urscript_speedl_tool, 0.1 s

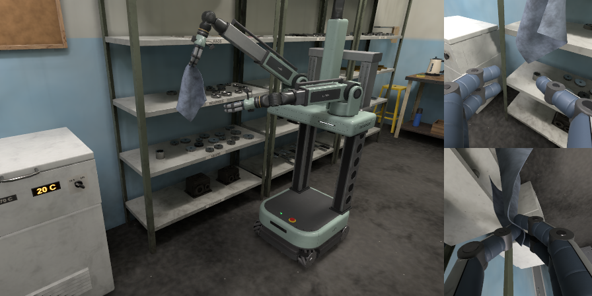R -155 195 1634, -35 93 -15, 31 -3 -95, 0, tips 0 -5 146, 12 3 148, -12 4 147. L 41 398 1517, -92 25 30, 31 0 95, 43, tips 0 31 145, 12 -29 146, -12 -29 146. Camera 1442, 1 38 92, 100 -2 0

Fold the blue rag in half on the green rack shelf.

speedl(in_tool([0.000, 0.000, 0.000, 0.00, 0.00, 0.00]), a=5) # right
rq_move(255) # right
set_thumb([0.000, 0.000, 0.000]) # right
set_index([0.000, 0.000, 0.000]) # right
set_middle([0.000, 0.000, 0.000]) # right
speedl(in_tool([0.000, 0.000, 0.000, 0.00, 0.00, 0.00]), a=5) # left
rq_move(167) # left
set_thumb([0.000, 0.000, 0.000]) # left
set_index([0.000, 0.000, 0.000]) # left
set_middle([0.000, 0.000, 0.000]) # left
